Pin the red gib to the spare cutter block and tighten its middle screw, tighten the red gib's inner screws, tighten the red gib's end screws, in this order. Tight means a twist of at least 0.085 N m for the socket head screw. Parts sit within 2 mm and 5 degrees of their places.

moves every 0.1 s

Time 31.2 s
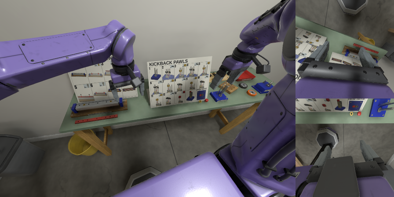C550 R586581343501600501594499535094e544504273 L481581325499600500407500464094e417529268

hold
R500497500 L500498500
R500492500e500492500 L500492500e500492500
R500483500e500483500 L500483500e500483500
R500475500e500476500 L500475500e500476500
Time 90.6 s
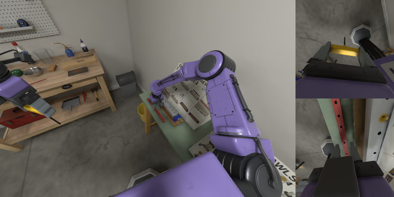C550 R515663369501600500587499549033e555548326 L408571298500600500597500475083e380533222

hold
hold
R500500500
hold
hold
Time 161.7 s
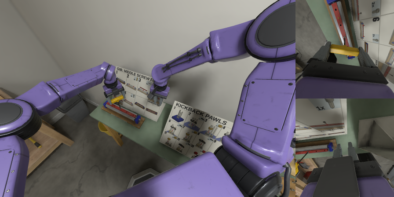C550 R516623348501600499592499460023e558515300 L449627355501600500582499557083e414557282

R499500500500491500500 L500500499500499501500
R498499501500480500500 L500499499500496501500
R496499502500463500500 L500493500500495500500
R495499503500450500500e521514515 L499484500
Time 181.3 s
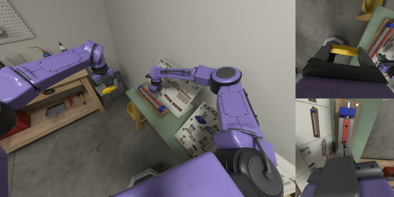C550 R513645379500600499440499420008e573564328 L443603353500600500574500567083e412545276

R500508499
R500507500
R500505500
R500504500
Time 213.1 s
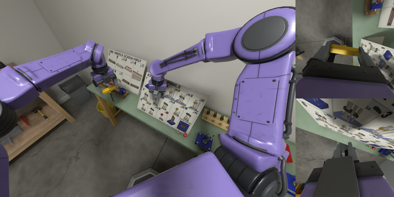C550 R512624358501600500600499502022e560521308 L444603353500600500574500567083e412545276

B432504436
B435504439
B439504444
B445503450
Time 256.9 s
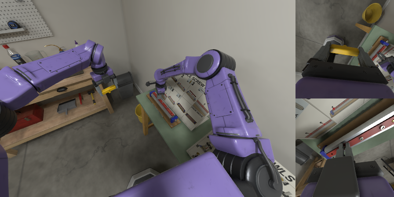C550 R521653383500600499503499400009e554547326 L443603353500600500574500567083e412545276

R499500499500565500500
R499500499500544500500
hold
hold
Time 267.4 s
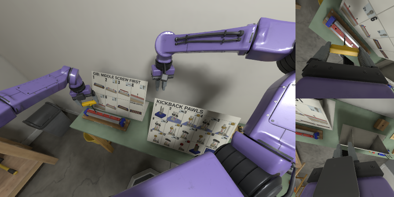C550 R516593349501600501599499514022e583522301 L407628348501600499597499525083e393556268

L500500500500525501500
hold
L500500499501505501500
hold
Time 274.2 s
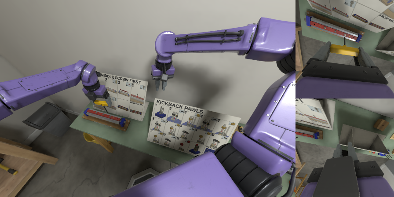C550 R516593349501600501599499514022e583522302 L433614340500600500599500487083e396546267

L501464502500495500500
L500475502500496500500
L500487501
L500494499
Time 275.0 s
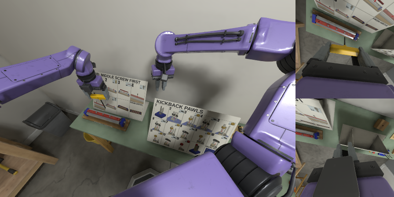C550 R516593349501600501599499514022e583522301 L433603340500600500600500492083e398541265

hold
B498500501
B493500505
B484500512
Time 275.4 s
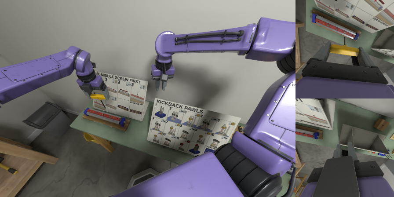C550 R516593348501600500599499514022e584522300 L433603340500600500600500492083e398541264

B475500519
B467499526
R500498495 L500497495 B460499532
L499498497500499500500 B453498536
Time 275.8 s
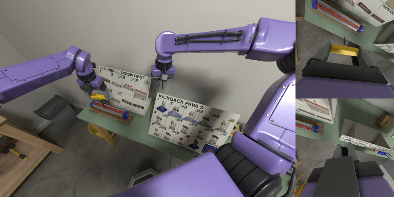C550 R516593348501600500599499514022e583522301 L433603340500600500600500492083e398541265

B446498539
R500499499 B440498543
L501499498 B436497546
B433497551
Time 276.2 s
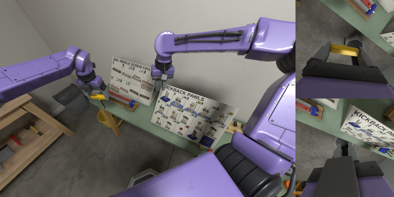C550 R515593348501600500599499514022e583522301 L433603340500600499600500493083e398541265

B430496552
B428496553
B427496553
B428497551
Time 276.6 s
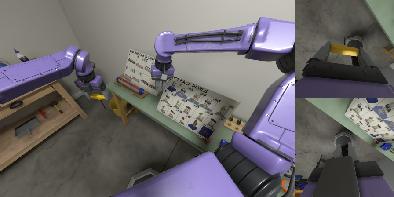C550 R515593349501600501599499514022e584522301 L433603340500600500600500493083e398542265

B429497551
B432497550
B436497549
B440497544
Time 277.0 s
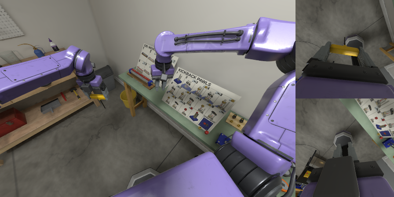C550 R515593349501600501599499514022e583522300 L433603340500600500600500493083e398542261

B445497540
B452498534
B459498529
L501501502 B466499524
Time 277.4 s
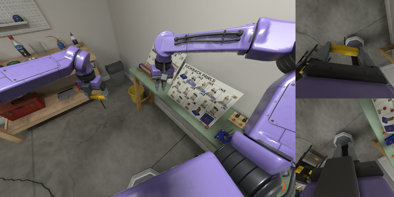C550 R515593349501600501599499514022e583522301 L433603340500600500600500493083e398542263

B474499518
R501501502 L501501503 B482499512
B491499507
B498499499
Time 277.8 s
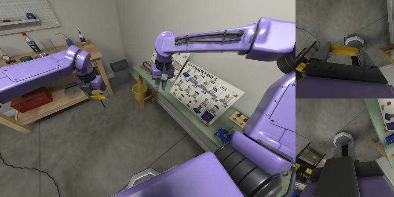C550 R516593349501600501599499514022e583522302 L433603340500600500600500493083e398542266

B500499489
B500499478
R501500500 B500499465
L502498498500501501500 B501499454
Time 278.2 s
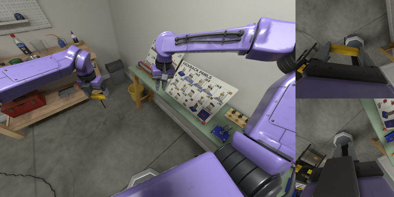C550 R516593348501600501599499514022e584522301 L433603340500600499600500493083e399542265

R503500499 L503499499 B500499444
B500499436
B500499429
B500499424
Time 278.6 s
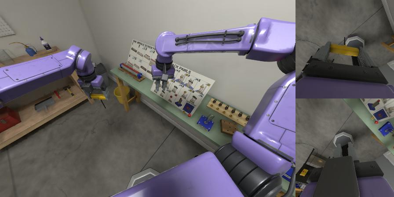C550 R516593349501600501599499514022e584522301 L434603340499600499600501492083e398541266

R501499499 L501499500 B499499422
B499499420
B499499421
B500499423
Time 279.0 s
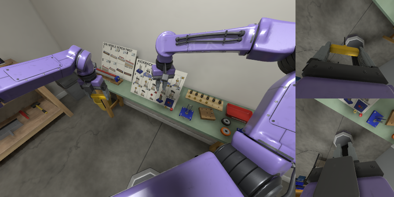C550 R516593349500600501599499514022e584522301 L434603340499600499600501492083e398541266

B500499428
B499499435
B499499444
L499499498 B499499453
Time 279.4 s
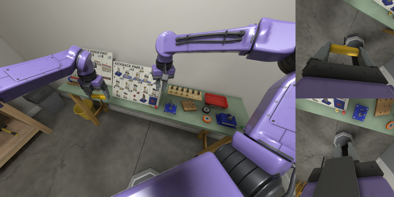C550 R516593348500600500599500514022e584522301 L434603340499600499600501492083e398541266

R498499499 B499499463
R498500500 L498500499 B499499475
B500499487
R498500500 L497500499
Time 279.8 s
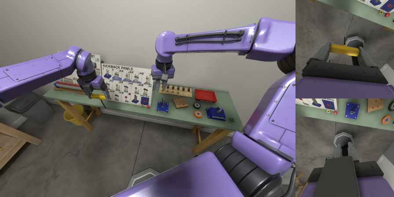C550 R516593349500600501599500514022e583522301 L433603340499600499600501492083e398541266

hold
hold
hold
hold
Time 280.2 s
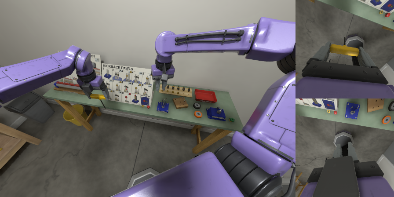C550 R516593349501600501599499514022e584522301 L433603340499600499600501492083e398541266

hold
hold
hold
R501501500 B500500500
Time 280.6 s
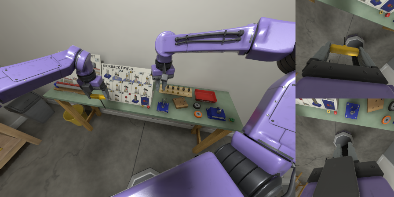C550 R516593349501600501599499514022e583522301 L433603340499600499600501492083e398541265

R506506505
R514513511
R527524521
R538533529500499500500e520523510
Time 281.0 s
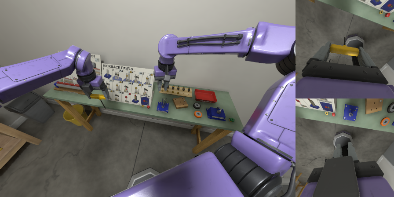C550 R520598353500600501599499514022e586524303 L433603340499600499600501492083e398541266

R545539534e523528512
R546541535e521529511
R547541535e518529511
R547541535501499500500
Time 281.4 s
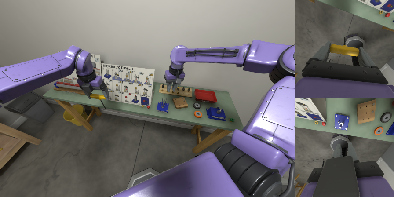C550 R537613365500600500599500515022e593535307 L433603340499600499600501492083e398541265

R547541537
R548541538
R548541538501499499500e504528513
R548540537e502528513
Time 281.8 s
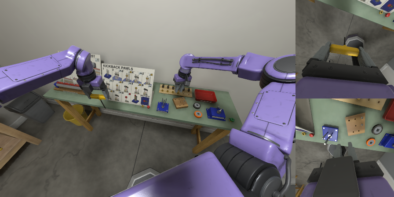C550 R552626377500600500599500516022e597545311 L433603340499600499600501492083e398541265

R547542535501499500500e498529515
R545544533e494529516
R535549527501499500500e490530517
R524552520e487530517
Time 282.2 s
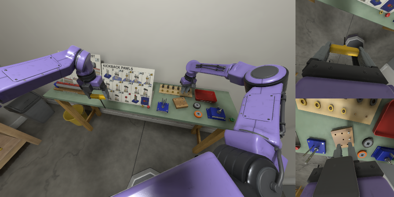C550 R571645391500600500599500517022e594556317 L433603340499600499600501492083e398541265

R512546511e489525513
R504535506
R500519502
hold
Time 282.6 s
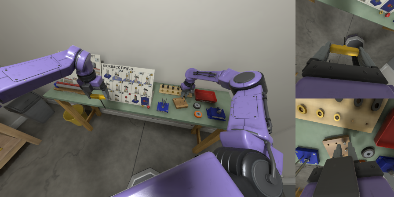C550 R574659394500600500598500518022e591564321 L433603340499600499600501492083e398541265

hold
hold
hold
hold
hold
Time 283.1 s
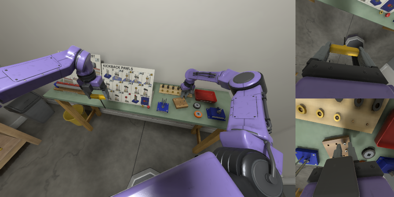C550 R574659394500600501598500518022e591564321 L433603340499600499600501492083e398541265

hold
R500503500
R500507501
R500510501
R500510501
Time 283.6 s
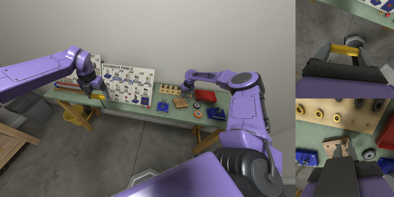C550 R574661394500600501598500518022e590565322 L433603340499600499600501492083e398541266

R500509500
R500507500
R500505499
hold
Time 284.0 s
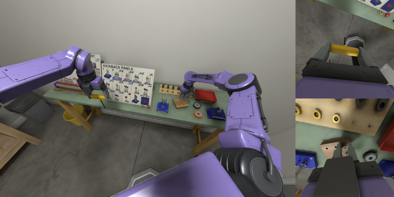C550 R574664394500600501598500518022e589567323 L433603340499600499600501492083e398541265

hold
hold
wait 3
R500500500500500500478
hold
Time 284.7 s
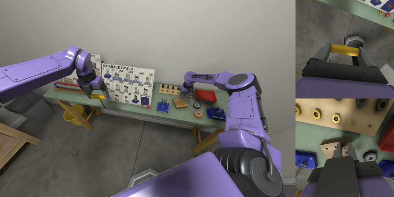C550 R574664394500600501598500518008e589567323 L433603340499600499600501492083e398541265

hold
hold
R500494500
R500484499
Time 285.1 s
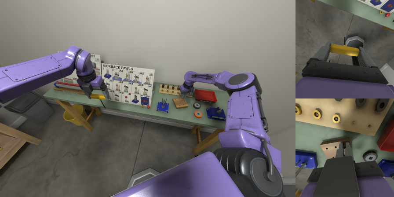C550 R574664394500600501598500518008e589567323 L433603340499600499600501492083e398541265

R500471496500499500500
R499460490500497500500
R496458478500492500500e526476478
R494465461499487499500e536482469
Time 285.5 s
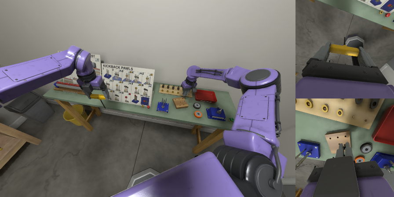C550 R574651391500600502598500522008e595559318 L433603340499600499600501492083e398541265

R490478446499481499500
R487488439499477500500
R481494440499472500500
R476494447499465500500
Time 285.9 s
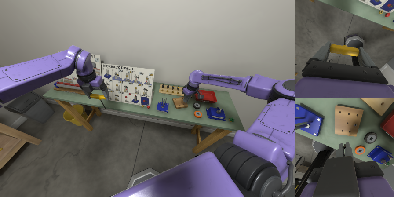C550 R569645371500600502588499548008e610558304 L433603340499600499600501492083e398541266

R471491459499458499500
R467488473499453499500e503503497
R464485483499450499500e493492507
R463484489499448500500e488488512
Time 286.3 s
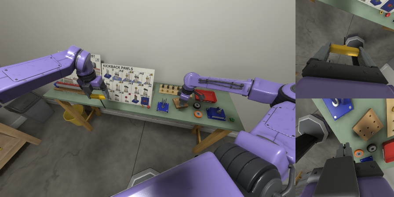C550 R557641359500600502547498588008e613560301 L433603340499600499600501492083e398541266

R463483491500448500500e484484514
R463483492500448500500e484486514
R463482491500449500500e483487514
R463483492500449500500e483490514
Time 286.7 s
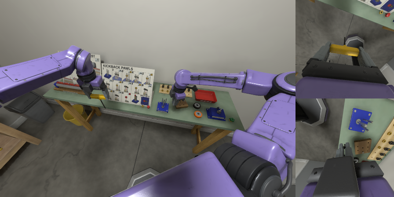C550 R543634355500600501482499598008e607554306 L433603340499600499600501492083e398541265

R463483491500449501500e482492514
R463484491500448501500e482491513
R464483491500449501500e481492513
R465483492500451500500e481493513
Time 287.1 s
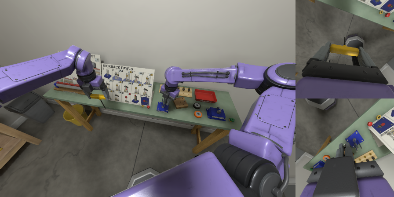C550 R527627351499600501420499560008e600550311 L433603340499600499600501492083e398541265

R470485493500458500500
R477489495500468500500
R486493497500480501500
R494497498500490501500
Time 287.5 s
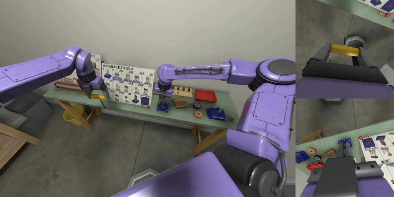C550 R520624349499600500404499526008e594548315 L433603340499600499600501492083e398541265

hold
hold
hold
hold
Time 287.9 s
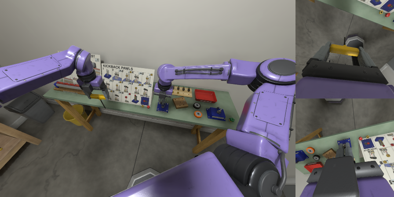C550 R519623349498600500403498524008e594549315 L433603340499600499600501492083e398541265

B502500502
B509500509
B518500519
B528501529
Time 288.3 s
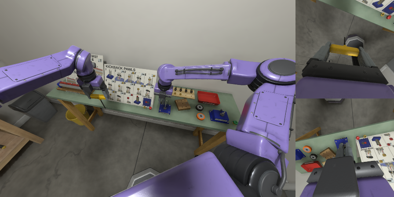C550 R519623349498600501403498524008e595549314 L433602340499600500600501492083e398541266

R496502504499500499500 B537501539
L496502503 B546502547
L496501501 B553503554
B559504560
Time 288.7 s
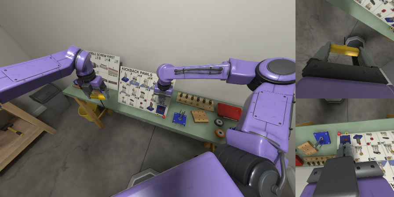C550 R519624349499600500403499524008e596548310 L433603340499600499600501492083e400541265

B563504564
R498500500 B567504566
B570505569
B571505570
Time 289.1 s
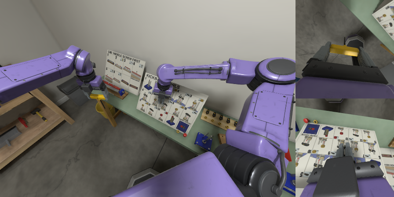C550 R519624349499600500403499524008e597548309 L433603340499600499600501492083e400541264

B570505568
B567505565
B564504563
B559504557
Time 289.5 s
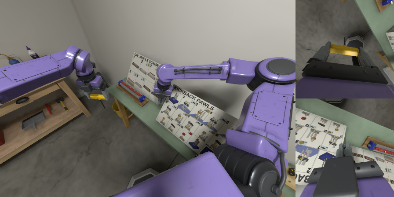C550 R519624348499600500403499524008e597548310 L433603340500600499600500492083e400541264

B553503551
B546503544
L501499498 B538502536
B529502527
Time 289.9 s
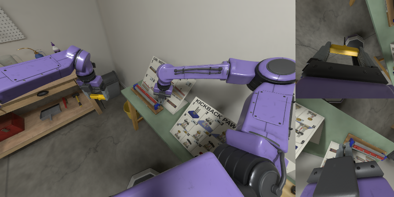C550 R519624348499600500403499524008e595548312 L433603340500600499600500492083e399541264

R502498497 B519501517
R503498497 L503498497 B509501508
hold
hold
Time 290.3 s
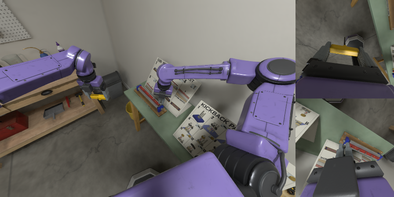C550 R519623349499600500403499524008e594548315 L433603340499600499600501492083e398541265

hold
hold
hold
L499500501
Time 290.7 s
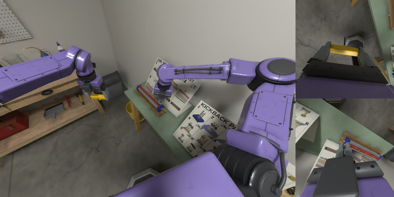C550 R519623349499600500403499524008e594548315 L433603340499600499600501492083e398541265

hold
hold
hold
hold
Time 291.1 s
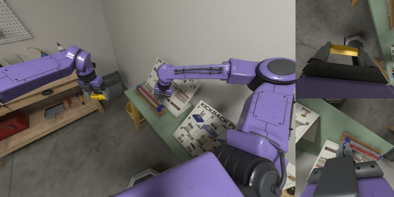C550 R519623349499600500403499524008e593548315 L433603340499600499600501492083e398541266

R500500500
R500501501500498500500 B500500500
R500503504500493500500
R499507509500485500500
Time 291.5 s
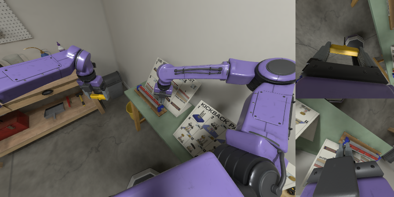C550 R519624349499600500402499521008e594549315 L433603340499600499600501492083e398541265

R498513516500473500500
R498519522500464500500
R498523526500457500500
R498525527501454501500e491521512
